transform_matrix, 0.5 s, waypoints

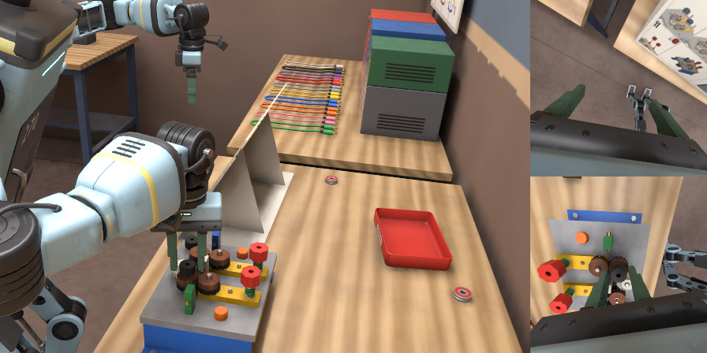R 408 -304 132, 1 -1 -100, -100 1 -1, 34. L 412 381 208, 0 0 -100, 0 -100 0, 110. Base. Camera 426 -1023 654, 13 89 -45, 99 -12 6
right matrix: -0.012 -1.000 0.006 0.408 -1.000 0.012 -0.008 -0.304 0.008 -0.006 -1.000 0.132; gripper: 0.034
left matrix: 1.000 0.001 0.000 0.412 0.001 -1.000 -0.001 0.381 0.000 0.001 -1.000 0.208; gripper: 0.110
base: 0.000 0.000 0.000

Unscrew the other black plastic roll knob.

right matrix: 0.022 -1.000 0.009 0.408 -1.000 -0.022 0.000 -0.304 0.000 -0.009 -1.000 0.132; gripper: 0.000
